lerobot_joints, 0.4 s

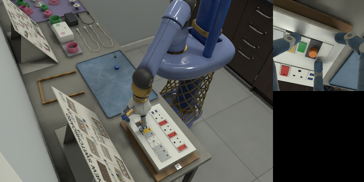R joints -53 44 -20 83 16 54 128, 483 344 77, 3 0 -100, -15 -99 -1, 65, tips 0 -42 146, 34 20 147, -34 20 147. Torso joints 523. Base. Camera 816 844 927, -36 -57 -74, -87 49 5
{"j1.pos": -52.7, "j2.pos": 43.9, "j3.pos": -20.0, "j4.pos": 83.2, "j5.pos": 15.8, "j6.pos": 54.3, "j7.pos": 127.6, "grip.pos": 46, "thumb_x.pos": 0.0, "thumb_y.pos": -41.7, "thumb_z.pos": 146.4, "index_x.pos": 34.5, "index_y.pos": 19.7, "index_z.pos": 146.9, "middle_x.pos": -34.5, "middle_y.pos": 19.7, "middle_z.pos": 146.6, "t1.pos": 523.4, "forward.pos": 0.0, "left.pos": 0.0, "turn_left.pos": 0.0}

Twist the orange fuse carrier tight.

{"j1.pos": -53.7, "j2.pos": 44.1, "j3.pos": -21.3, "j4.pos": 83.5, "j5.pos": 16.8, "j6.pos": 54.9, "j7.pos": 132.3, "grip.pos": 44, "thumb_x.pos": 0.0, "thumb_y.pos": -39.0, "thumb_z.pos": 146.4, "index_x.pos": 34.6, "index_y.pos": 19.7, "index_z.pos": 146.9, "middle_x.pos": -34.6, "middle_y.pos": 19.7, "middle_z.pos": 146.5, "t1.pos": 523.2, "forward.pos": -0.2, "left.pos": 0.1, "turn_left.pos": 0.1}
